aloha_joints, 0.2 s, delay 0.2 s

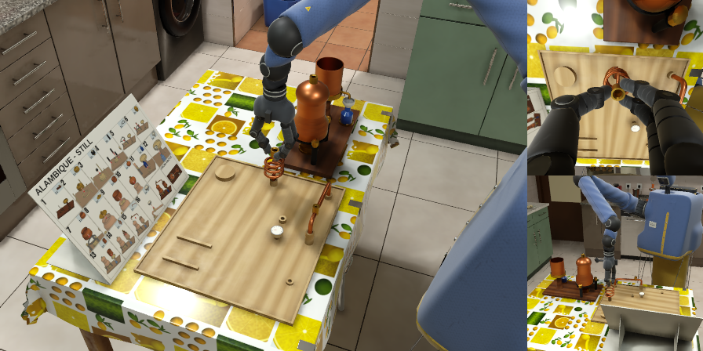R joints 121 16 -126 106 -56 22 -26, 733 -14 139, 0 1 -100, -92 -39 0, 10, tips 0 -16 176, 15 17 177, -15 17 178. Torso joints 580. Base. Camera -27 792 1046, 52 -53 -67, -71 -71 0
[2.116, 0.276, -2.205, 1.846, -0.979, 0.380, -0.457, 0.07, 0.000, -0.016, 0.176, 0.015, 0.017, 0.177, -0.015, 0.017, 0.178, 0.580, 0.000, 0.000, 0.000]

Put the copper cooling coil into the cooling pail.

[2.144, 0.282, -2.189, 1.846, -1.000, 0.411, -0.462, 0.00, 0.000, -0.003, 0.171, 0.015, 0.008, 0.174, -0.015, 0.007, 0.174, 0.580, 0.000, 0.000, 0.000]
